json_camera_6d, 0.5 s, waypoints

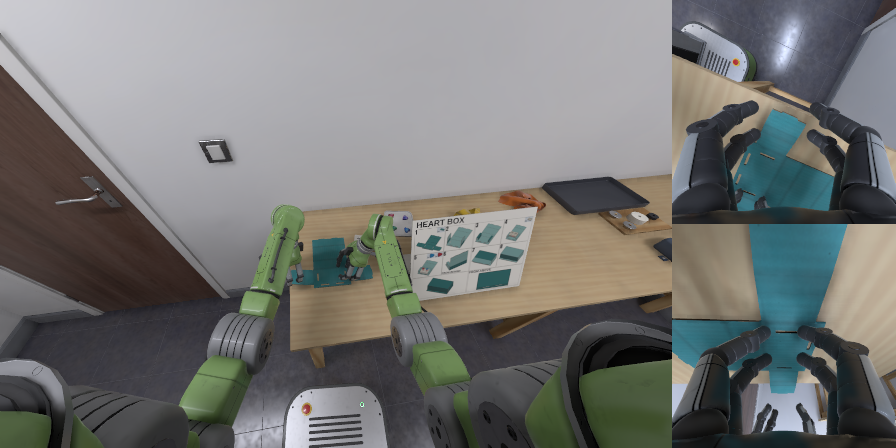R 31 174 840, -41 64 65, 17 75 -64, 29, tips 19 -22 147, 18 23 146, -18 23 147, -18 -23 147. L -165 172 786, -12 73 67, -50 -63 60, 57, tips 18 36 147, 18 -36 147, -18 -36 147, -18 37 147. Base. Head -3 49. Camera 775, 0 -65 -76
{"right": {"position": [0.031, 0.174, 0.840], "rotation": [0.896, 0.153, 0.417, 0.170, 0.750, -0.640], "gripper": 0.029, "thumb": [0.019, -0.022, 0.147], "index": [0.018, 0.023, 0.146], "middle": [-0.018, 0.023, 0.147], "ring": [-0.018, -0.023, 0.147]}, "left": {"position": [-0.165, 0.172, 0.786], "rotation": [-0.859, 0.257, -0.443, -0.497, -0.628, 0.599], "gripper": 0.057, "thumb": [0.018, 0.036, 0.147], "index": [0.018, -0.036, 0.147], "middle": [-0.018, -0.036, 0.147], "ring": [-0.018, 0.037, 0.147]}, "base": [0.000, 0.000, 0.000], "head": [-0.059, 0.859]}

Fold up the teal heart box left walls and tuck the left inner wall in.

{"right": {"position": [0.031, 0.178, 0.844], "rotation": [0.895, 0.157, 0.418, 0.171, 0.744, -0.646], "gripper": 0.045, "thumb": [0.019, -0.032, 0.148], "index": [0.018, 0.029, 0.148], "middle": [-0.018, 0.023, 0.147], "ring": [-0.018, -0.023, 0.147]}, "left": {"position": [-0.165, 0.168, 0.782], "rotation": [-0.313, 0.716, -0.624, -0.915, -0.050, 0.401], "gripper": 0.014, "thumb": [0.018, 0.016, 0.147], "index": [0.018, -0.015, 0.147], "middle": [-0.018, -0.015, 0.147], "ring": [-0.018, 0.015, 0.147]}, "base": [0.000, 0.000, 0.000], "head": [-0.059, 0.859]}
